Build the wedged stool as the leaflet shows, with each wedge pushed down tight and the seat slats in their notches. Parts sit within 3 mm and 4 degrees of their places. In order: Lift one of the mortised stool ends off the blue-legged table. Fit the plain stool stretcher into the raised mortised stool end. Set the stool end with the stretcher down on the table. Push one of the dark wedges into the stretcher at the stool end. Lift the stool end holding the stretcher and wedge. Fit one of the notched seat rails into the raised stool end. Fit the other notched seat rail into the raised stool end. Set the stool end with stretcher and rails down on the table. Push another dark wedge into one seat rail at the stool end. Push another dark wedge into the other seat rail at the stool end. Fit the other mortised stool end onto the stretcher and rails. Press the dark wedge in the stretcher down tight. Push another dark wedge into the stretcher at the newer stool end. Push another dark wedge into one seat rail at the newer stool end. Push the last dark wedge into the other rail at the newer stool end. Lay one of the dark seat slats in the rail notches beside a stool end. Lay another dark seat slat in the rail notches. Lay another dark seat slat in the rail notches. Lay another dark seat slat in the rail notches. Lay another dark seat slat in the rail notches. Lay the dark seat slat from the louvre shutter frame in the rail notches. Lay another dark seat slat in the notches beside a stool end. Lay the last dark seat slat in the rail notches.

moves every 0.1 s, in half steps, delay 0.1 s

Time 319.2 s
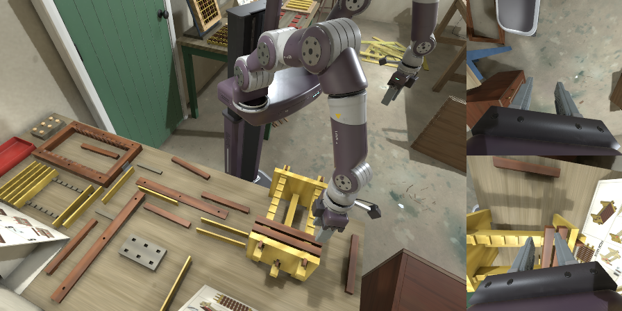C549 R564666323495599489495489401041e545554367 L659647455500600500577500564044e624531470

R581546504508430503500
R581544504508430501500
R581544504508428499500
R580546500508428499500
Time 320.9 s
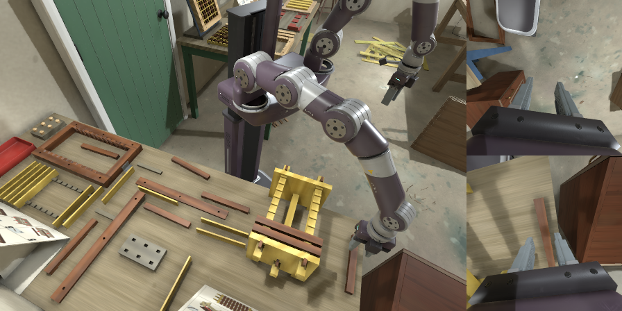C549 R604697322500600499592500460041e568597364 L659647455500600500577500564044e624531470

R498536500
R498534500
R500526502
R500520502
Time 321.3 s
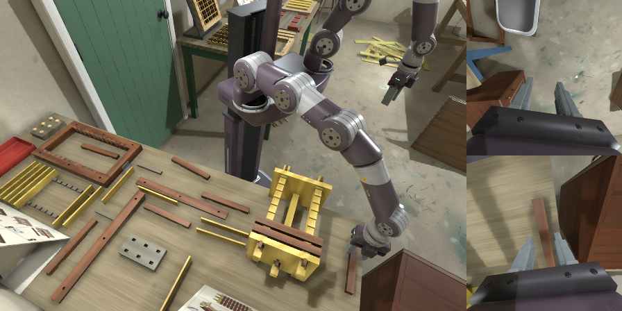C549 R604704322500600500592500460041e568604364 L659647455500600500577500564044e624531470

R498518500
R498512500
R498504500
R498500502
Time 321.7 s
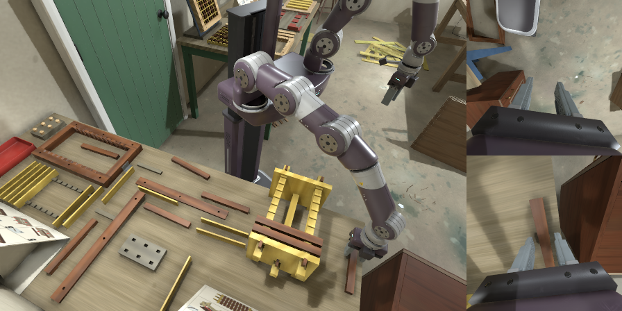C549 R604709322500600500592500460041e568609364 L659647455500600500577500564044e624531470

R498498502500500500460
hold
R498498500
hold
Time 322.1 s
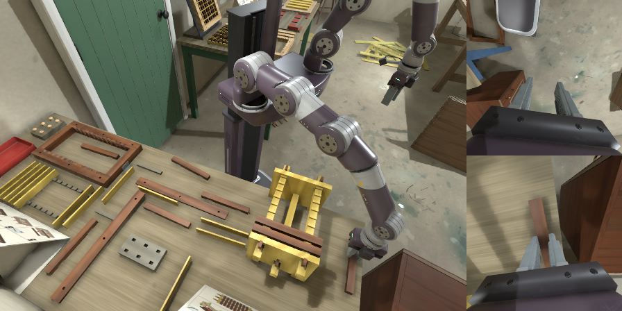C549 R604709322500600500592500460021e568609364 L659647455500600500577500564044e624531470

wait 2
R498490502
R498480502
R498466502
R496454502
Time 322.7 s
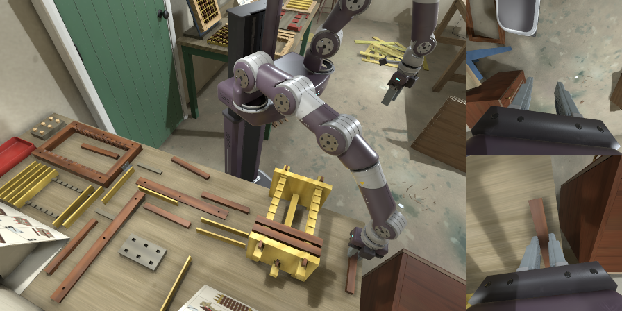C549 R604707322500600500592500460021e568607364 L659647455500600500577500564044e624531470

R496446502498500500500
R496442502
R498428502498498498500
R500410498498498496500
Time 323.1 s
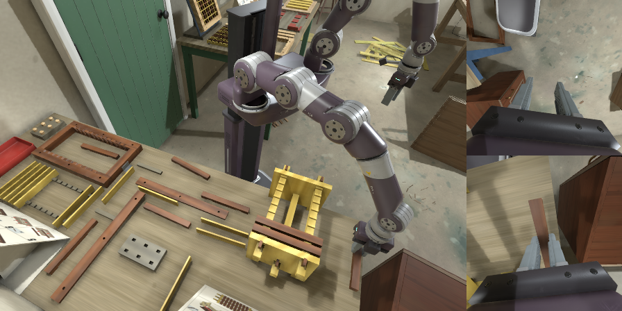C549 R604697322501600499592499460021e568596364 L659647455500600500577500564044e624531470

R500388498498500496500
R498376500498502496500
R490378501496510498500
R476394504496518498500
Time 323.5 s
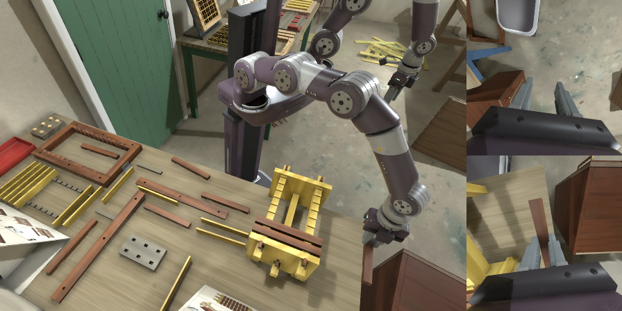C549 R604676322504600496592495460021e566576366 L659647455500600500577500564044e624531470

R456424508498534500500
R439454511498550500500
R423480512498562500500
R413492515498568500500
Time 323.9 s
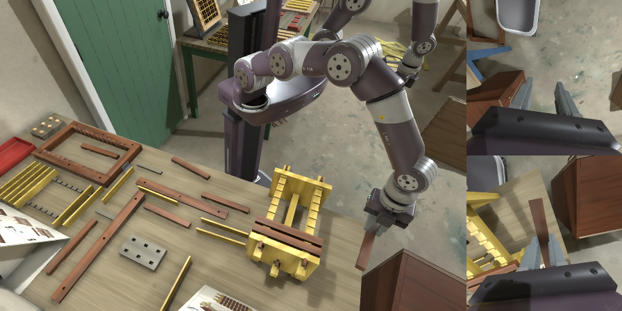C549 R596659323504600492580492440021e559560371 L659647455500600500577501564044e624531470

R409500517498572500500
R409502515496574500500
R409500513496572498500
R411498513496572498500
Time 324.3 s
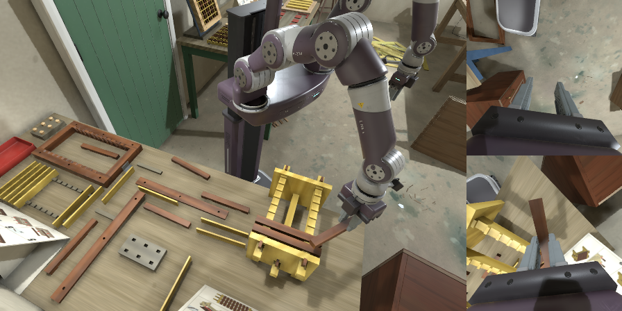C549 R578659326500599489540490409021e551552373 L659647455500600500577500564044e624531470

R409498515498572496500
R411498515496570496500
R421496514496562498500
R433498513498552498500e474484496 Le498500500
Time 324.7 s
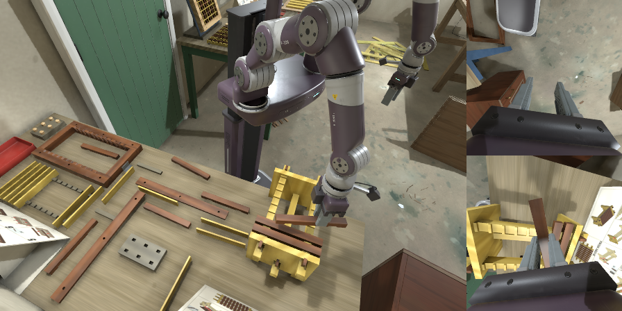C549 R560659329497599487490487401021e542546374 L659647455500600500577500564044e624531470

R453508510498536498500
R472518506498520500500
R486528503500508500500
R496530500
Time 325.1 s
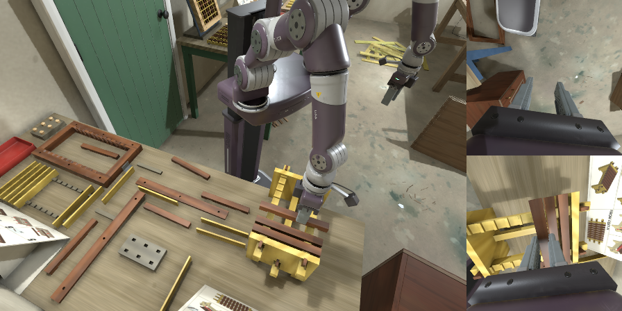C549 R550661332495599487463486408021e538545373 L659647455500600500577500564044e624531470

R498522502
R500510502
hold
hold
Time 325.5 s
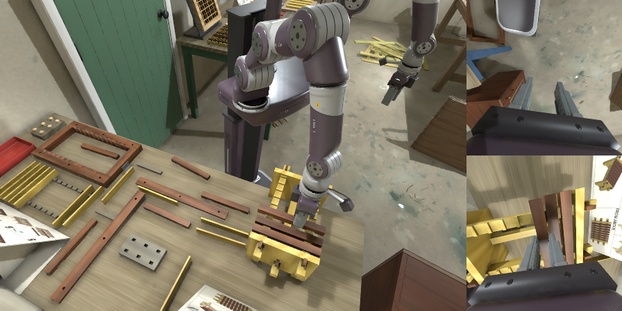C549 R550665331495599487463486408021e539548370 L659647455500600500577500564044e624531470

hold
R498502500
R500506500
R500508502
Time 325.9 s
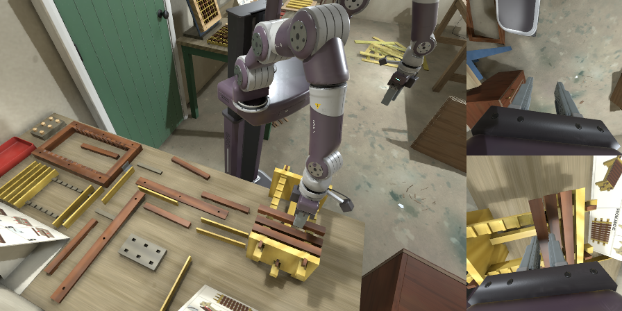C549 R550666331495599487463486408021e539548370 L659647455500600500577500564044e624531470

R500508504500500502500
R498508504
R500508502
R500508502498500500500
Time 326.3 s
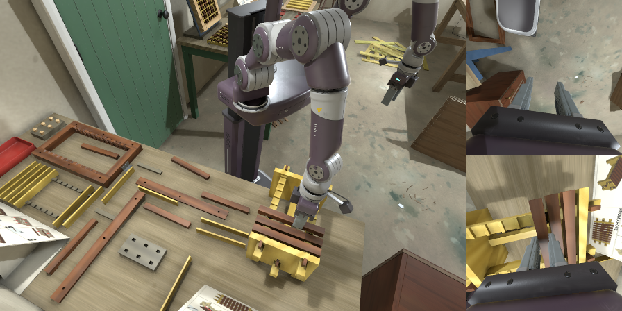C549 R550668332494599487463486408021e540550369 L659647455500600500577500564044e624531470

R500506502
R498506502
hold
hold
